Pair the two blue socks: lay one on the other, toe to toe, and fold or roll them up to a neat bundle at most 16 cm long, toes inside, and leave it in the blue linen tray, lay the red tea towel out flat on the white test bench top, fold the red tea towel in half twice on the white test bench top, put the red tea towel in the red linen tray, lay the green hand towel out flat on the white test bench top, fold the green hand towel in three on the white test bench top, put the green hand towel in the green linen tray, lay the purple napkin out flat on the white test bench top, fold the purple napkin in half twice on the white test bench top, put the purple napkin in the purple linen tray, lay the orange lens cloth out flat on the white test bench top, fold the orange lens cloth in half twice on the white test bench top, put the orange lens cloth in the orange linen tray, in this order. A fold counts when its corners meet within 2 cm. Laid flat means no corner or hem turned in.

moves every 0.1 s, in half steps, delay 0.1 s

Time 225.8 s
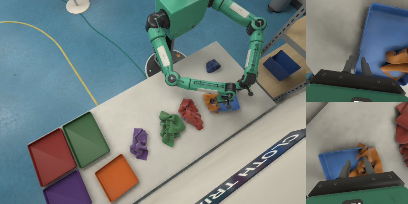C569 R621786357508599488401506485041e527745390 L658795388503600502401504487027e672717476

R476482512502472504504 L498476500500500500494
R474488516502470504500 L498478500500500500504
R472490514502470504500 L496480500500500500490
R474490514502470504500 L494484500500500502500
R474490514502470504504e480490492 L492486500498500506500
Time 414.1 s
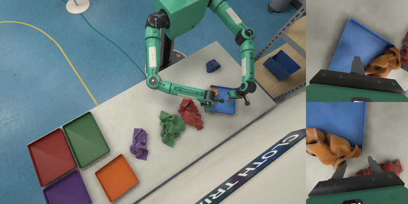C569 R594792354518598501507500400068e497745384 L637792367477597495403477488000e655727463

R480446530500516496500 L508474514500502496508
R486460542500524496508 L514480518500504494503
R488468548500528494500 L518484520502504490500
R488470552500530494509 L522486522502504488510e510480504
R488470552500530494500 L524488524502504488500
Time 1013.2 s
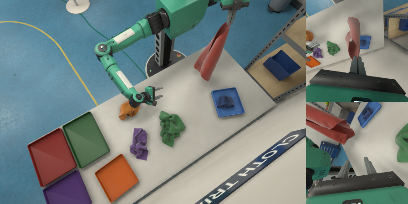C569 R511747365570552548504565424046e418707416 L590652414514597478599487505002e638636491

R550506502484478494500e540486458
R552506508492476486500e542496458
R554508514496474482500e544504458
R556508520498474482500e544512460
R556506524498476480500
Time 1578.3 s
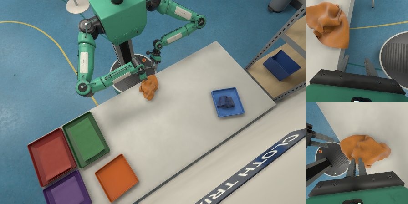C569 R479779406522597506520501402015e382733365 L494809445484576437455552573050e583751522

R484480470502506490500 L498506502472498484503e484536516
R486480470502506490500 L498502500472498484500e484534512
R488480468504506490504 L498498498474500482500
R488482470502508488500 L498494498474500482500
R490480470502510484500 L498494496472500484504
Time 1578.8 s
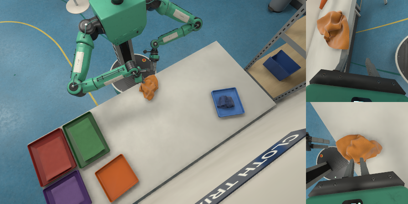C569 R476775399530595507515502401019e372732365 L493810445494561421463572559056e579759526

R490480470502512482500 L498494496472500484500
R492480468502512482504 L498492496472500482500
R494480468502512484500 L498490496472500482500
R494480468502512484500 L500492496474500484505
R494480470502510482500 L500492494474500484500e488516496
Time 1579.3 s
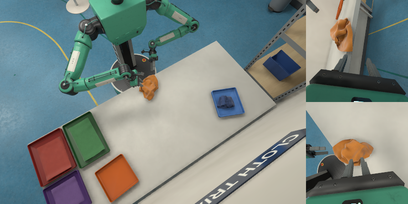C569 R474769389546589504504503400023e357732369 L493808443503537407478591536065e574767530

R494478470500510482504 L496490490476500486507
R494478468500512482500 L494488470486500490500
R494480470502512482500 L494488452
R494480470502512482500 L500490442498500500500
R494480470502510484503 L504494442e498498456
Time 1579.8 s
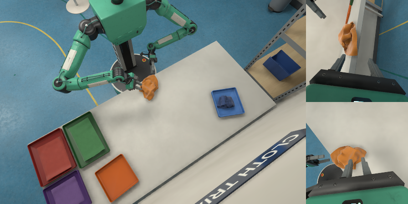C569 R472764380560580500494504400027e347731373 L492805435505524403486596523072e572770523

R496484478502508488500 L504496454
R496488484500506490500 L502496466
R498492492500504494500 L500496484
hold
L500498502
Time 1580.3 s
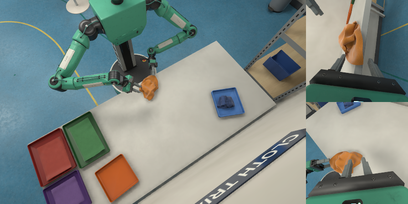C569 R472761375567574497489506401030e343731374 L493805426505524403486596523072e572770517

hold
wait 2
R502498504
Re502494498
hold
hold
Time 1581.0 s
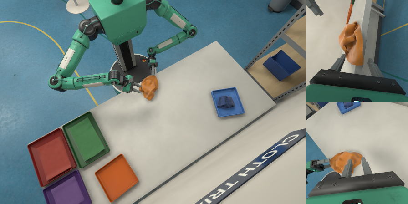C569 R472761376567574497489506401030e343731374 L493805426505524403485596523072e572769517

hold
hold
L500496504500500500491
L498494508500500500482
L496492512
L492492514500500500492
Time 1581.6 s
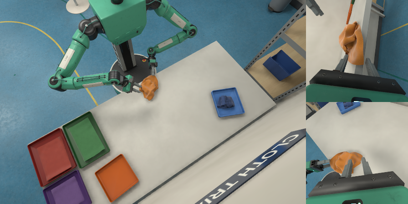C569 R472761376567574497489506401030e343730374 L493804426505524403485596523054e572769518

L492492516
L490488516500500500492
L492492514
L494494510500500500484
R500500502 L496496506
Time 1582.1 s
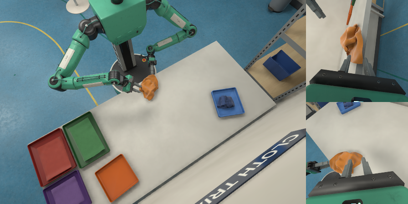C569 R472761376567574497489506401030e343730374 L491802430505525403485596524028e571770519

L498498504500500500491
hold
L500500500500500500493
L502502498
L504502496498500500504
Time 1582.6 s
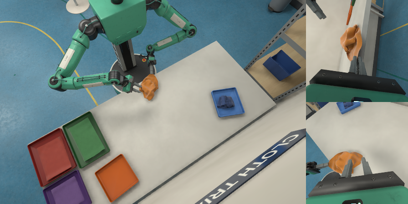C569 R472761376567574497489506401030e343730374 L491802430505525403485596524003e571770519

hold
hold
hold
L500498502500500500495
hold
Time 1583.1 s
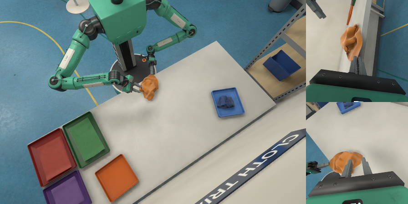C569 R472761376567574497489506401030e343730374 L491803430505524403485596523004e571770519

hold
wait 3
L500496502
hold
L500496500
hold
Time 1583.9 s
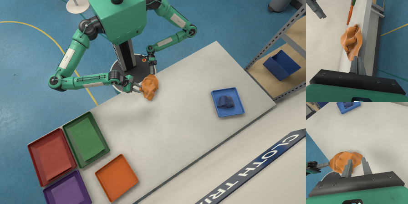C569 R472761376567574497489506401030e343730374 L491802430505524403485596523002e571770520

hold
hold
R500496502498500498500 L504492496506500504500
R500496502498502496504 L508486490512500508500
R502494502498502496500 L514480480520500512500e522468476
R502494502498504494500 L518474474526500514500e528458468
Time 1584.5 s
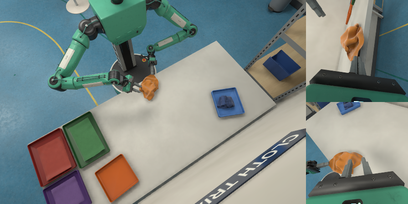C569 R472761376568573496488506401034e342731375 L492801428504531405481594529002e574766517

R504494502498504494497 L526466466524498514500e528450468
R502494502498504494500 L520470472526500516500e528446472
R502492506498504492500 L520468476528500518500e528442472
R502492504498504492500 L518464478528500518500e528438472
R502492502498502494500 L518462480528500518500e526434474
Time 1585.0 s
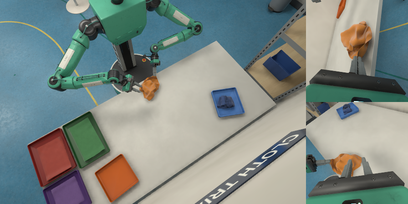C569 R473759376572569492485505401031e341732376 L498793420498553415468580551002e581752509

R502492502498502494500 L520462480528500518500e524430476
R504494504498504494505 L520462480528500518500
R504492504498504492500 L518460480528500518500
R502492502498504492497 L518460480528500518500
R500494502498504494500 L518458480528500516500
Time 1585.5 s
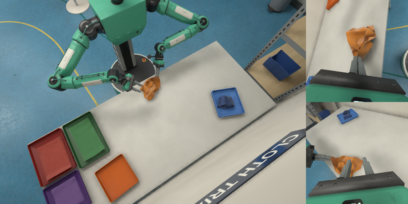C569 R474758376576564489482504402036e339733376 L503783414488572431457558569002e586734504

R502494502498504494500 L520456476526500514500
R504494504498504494500 L520452474524500510500
R504494504498504494500 L522448474522498506500
R504492504496504494500 L522448474520498504500
R504492502496504492500 L522446472518498502500
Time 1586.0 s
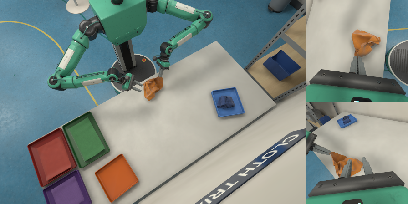C569 R474757376579560485479504402033e339734377 L509770407481584448451537579002e587720498

R506494504498504492504 L524446470518498502500e492454468
R506494504498504494500 L524444468518496502500e492452468
R508494504498504494500 L524442470518496502500e488460466
R508494504498504494500 L524442470518498502500
R508494506496504494500 L524440470518498502500
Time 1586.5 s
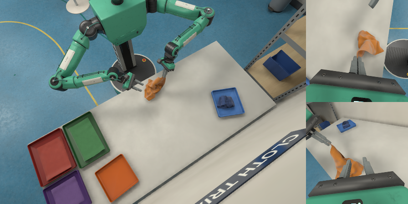C569 R476755376582554481475503403037e340737378 L515755398480591463448523583002e585708490

R508496508496504496500 L522442472514498500500
R510494506498506494503 L522440470510498496500
R510494506498506494500 L524440470510498496500
R510496506496504494496 L522440472510498496500
R510494506496504494500 L522440474510500496500e480462470
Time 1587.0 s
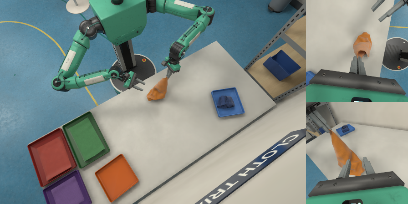C569 R478754377583550476471502404040e342740378 L521741391481594473448514584002e581702483

R510494508498504494500 L522438472508500496500e478462470
R510496508498504494500 L522438472508498498500e474464466
R510496506498506494500 L522440472510498498500
R510494506496506494500 L522438474510498496500
R510494506496504496505 L520436476508500496500
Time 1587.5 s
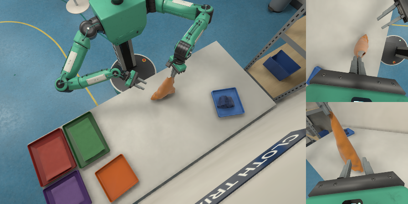C569 R482753379585544471467501406036e346746378 L527724382484597482447507585002e574690473

R510494506498504496500 L516434478508500496500
R510494506498504494497 L514434480508500496500
R508494506496506494500 L512434480508500496500e460458468
R508494506496506494500 L512436482506500498500e460458470
R508496506 L510444486506498498500
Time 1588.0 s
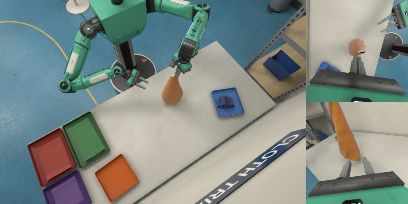C569 R484752379585539466463500407038e349751379 L532707375487599490447502585002e564679465

R508498504498502496500 L508460490504498498500
L504478496502500498500
hold
hold
hold
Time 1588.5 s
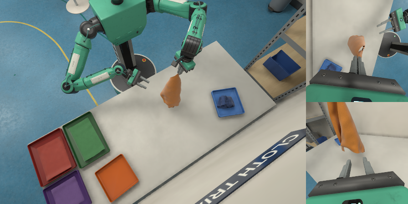C569 R485752380586537464461500408038e350752379 L533700373489599493447500585002e561676463

hold
hold
L502500504
hold
hold
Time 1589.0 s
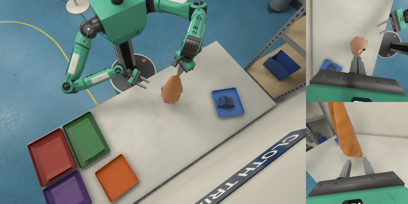C569 R485752380586537464461500408038e350752379 L533700373489599493447500585002e561676463

hold
hold
hold
hold
hold
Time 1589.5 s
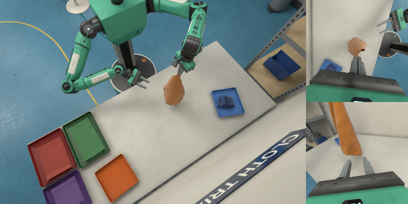C569 R485752380586537464461500408038e350752379 L533700373488599493447500585002e561676463

hold
hold
hold
hold
hold
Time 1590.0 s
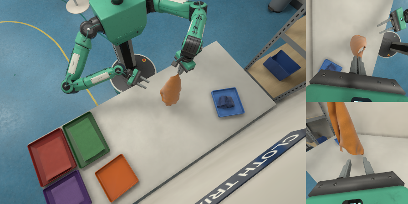C569 R485752380586537464461500408038e350752379 L533700373488599493447500585002e561676463

hold
hold
hold
hold
hold
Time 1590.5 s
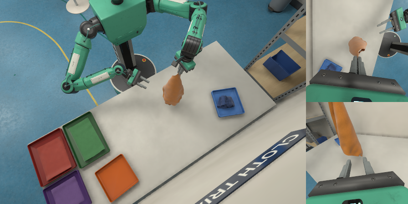C569 R485752380586537464461500408038e350752379 L533700373488599493447500585002e561676463

hold
hold
hold
hold
hold
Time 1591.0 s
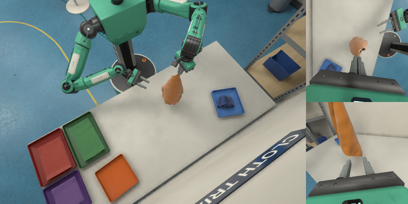C569 R485752380586537464461500408038e350752379 L533700373488599493447500585002e561676463

hold
hold
hold
hold
hold
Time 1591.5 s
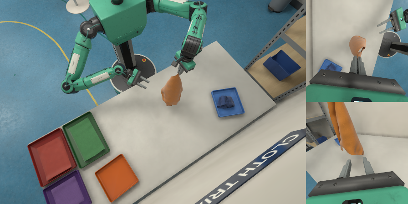C569 R485752380586537464461500408038e350752379 L533700373488599493447500585002e561676463

hold
hold
hold
hold
hold
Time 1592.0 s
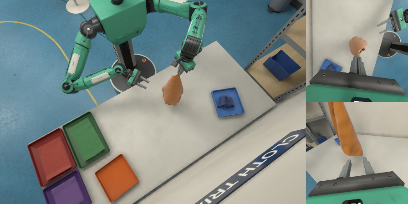C569 R485752380586537464461500408038e350752379 L533700373488599493447500585002e561676463

hold
hold
hold
hold
hold
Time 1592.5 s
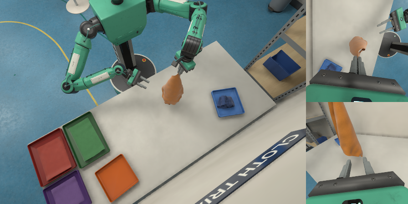C569 R485752380586537464461500408038e350752379 L533700373488599493447500585002e561676463

hold
hold
hold
hold
hold
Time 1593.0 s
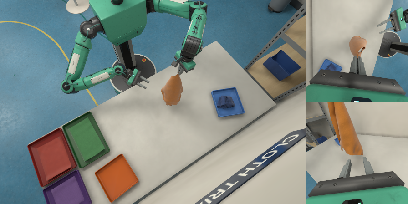C569 R485752380586537464461500408038e350752379 L533700373488599493447500585002e561676463

R502496504500500500497
R508492508500504500500e518502494
R518488512498508498494e536512492
R530482518498512496500
R538478522498516496493
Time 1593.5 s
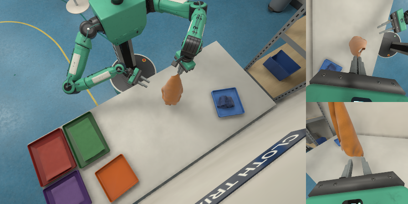C569 R487751381585536462459500409029e354753378 L533700373489599493447500585002e561676463

R540474524496520494500
R540474524496520494494
R540474524496518494500
R542472522496518494494
R542472520496518496500e598514506
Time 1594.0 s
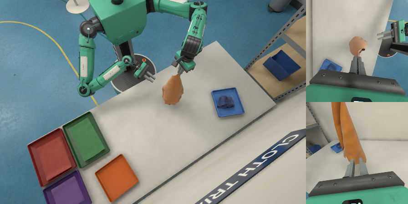C569 R498745386579531447445500417016e377763378 L533700373488599493447500585002e561676463

R544474518496518496500e594508508
R544478514498518496500e590504512
R544478510498518496500e586500514
R546480508498518498500
R548480506498516498491
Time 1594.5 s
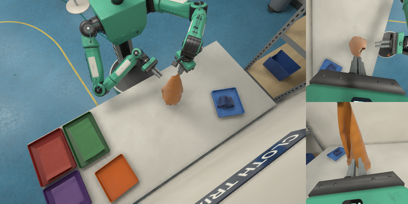C569 R511738390569526433430500428009e406765382 L533700373488599493447500585002e561676463

R548480506498516498500
R544482504498516498500
R534484504498514500500
R524486504498510500500
R512492504
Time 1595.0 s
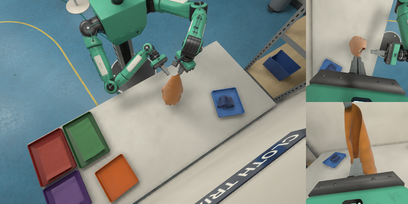C569 R522734391560525424422500438000e421764386 L534700373488599493447500585002e561676463

hold
hold
hold
hold
hold
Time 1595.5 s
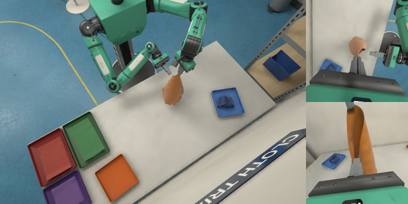C569 R523733391559524423420500440000e424763387 L533700373488599492447500585002e561676463

R496498500
hold
hold
hold
hold
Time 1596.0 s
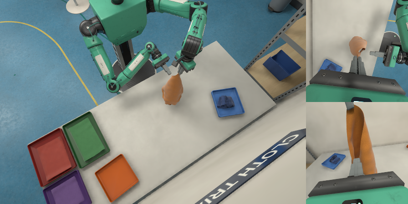C569 R523733391559524423420500439000e424763386 L534700373488599492447500585002e561676463

hold
hold
hold
hold
hold
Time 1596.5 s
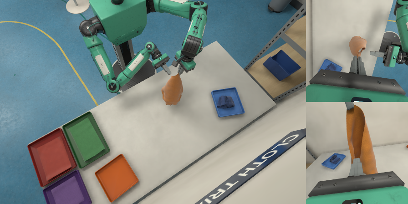C569 R523734391559524423420500439000e424763386 L534700373488599492447500585002e561676463

R504500496e498494494
R508502490
R514502482
R518504476
R518504474
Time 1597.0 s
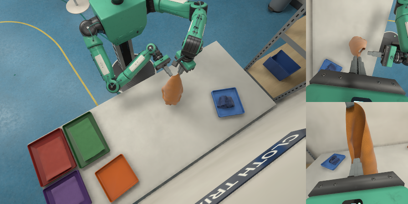C569 R526735387559524423420500440000e424762386 L534700373488599492447500585002e561676463

R518504474
R518504474
R518504474e498492494
R518504474e500492494
R518504474e500494496
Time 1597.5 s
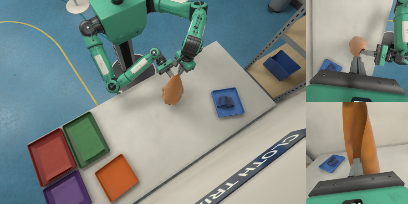C569 R532736379559524423420500440000e424761385 L534700373488599492447500585002e561676463

R514504480e500498498
R510502488e500498498
R504502494
hold
hold
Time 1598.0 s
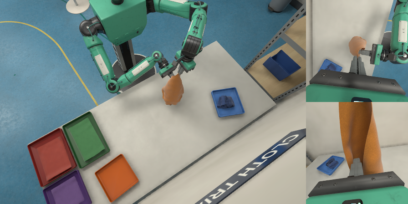C569 R535737376559524423420500440000e424760384 L534700373488599492447500585002e561676463

hold
hold
hold
hold
hold
hold
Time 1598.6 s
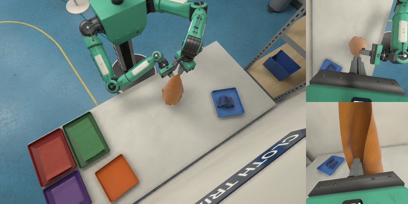C569 R535737376559524423420500439000e424760384 L534700373488599492447500585002e561676463

R498504502500500500514
R498510502500500500520
R498514502
R498514500500500498510
R498516500
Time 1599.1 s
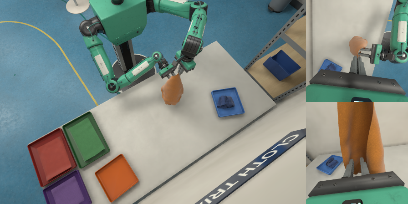C569 R535739376559525423420500439020e424761385 L534700373488599492447500585002e561676463

R498516502500500500510
R498514502
R498514500500500500510
R498514500
R498514502500500500508
